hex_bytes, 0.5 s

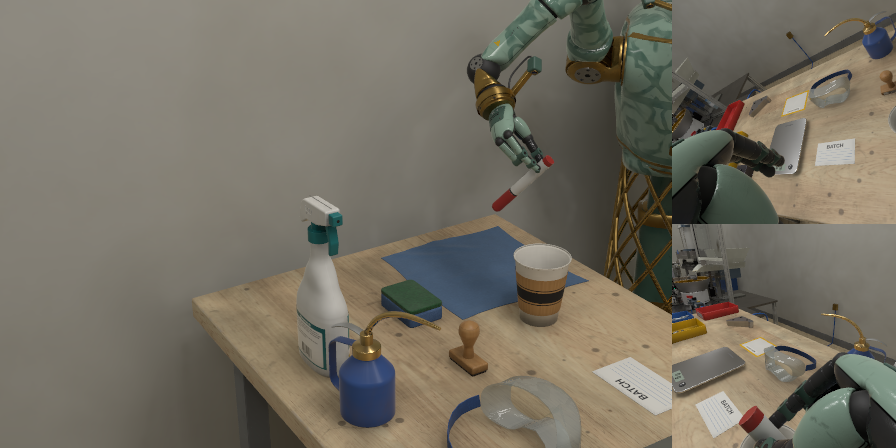R 302 599 1486, 63 68 -38, -52 0 -86, 6, tips 13 25 104, 13 48 106, 5 38 53. L 517 488 1481, 0 100 0, 27 0 96, 81, tips 13 10 103, 18 -89 104, 3 -89 105. Camera 1739, -1 42 91, 100 3 0

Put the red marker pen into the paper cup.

A06AFAA38589C9697DFFF8008008008008008008008008007FE7F3804800800800000800800800800800800800800800
